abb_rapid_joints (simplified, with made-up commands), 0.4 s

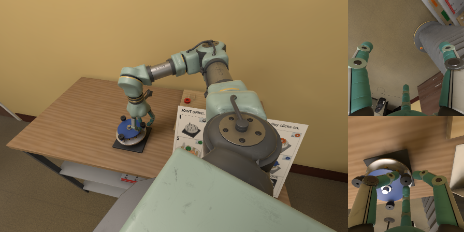R joints 80 67 -94 115 -128 96 43, 413 -356 100, 0 0 -100, -92 40 0, 34, tips 0 -25 147, 22 12 147, -21 13 146. L joints 110 60 -73 123 -120 147 -79, 346 292 384, 0 0 -100, 0 -100 0, 142, tips 0 82 147, 71 -41 147, -71 -41 147. Torso joints 448. Base. Head -58 48. Camera 67 -67 632, 35 -57 -74, -85 -53 0
T_ROB_R: MoveAbsJ [80.2,66.9,-94.0,114.9,-128.2,95.8,43.4], v10, fine, tool0;
T_ROB_R: g_MoveTo 34.0;
T_ROB_R: Set_thumb [0.0,-24.9,146.5];
T_ROB_R: Set_index [22.0,12.0,146.7];
T_ROB_R: Set_middle [-21.4,13.0,146.0];
T_ROB_L: MoveAbsJ [110.1,60.4,-72.8,122.9,-120.4,146.9,-79.3], v10, fine, tool0;
T_ROB_L: g_MoveTo 142.1;
T_ROB_L: Set_thumb [0.0,82.0,146.6];
T_ROB_L: Set_index [71.1,-41.0,146.5];
T_ROB_L: Set_middle [-71.1,-41.0,146.5];
Set_torso [448.1];
Set_base [0.0,0.0,0.0];
Set_head [-58.2,48.0];

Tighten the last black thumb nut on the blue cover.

T_ROB_R: MoveAbsJ [80.5,66.9,-94.1,114.7,-128.0,95.9,42.9], v10, fine, tool0;
T_ROB_R: g_MoveTo 26.6;
T_ROB_R: Set_thumb [0.0,-20.4,146.5];
T_ROB_R: Set_index [17.5,10.0,146.7];
T_ROB_R: Set_middle [-18.9,11.0,147.0];
T_ROB_L: MoveAbsJ [110.2,60.3,-72.9,122.9,-120.4,147.0,-79.4], v10, fine, tool0;
Set_head [-58.1,48.0];
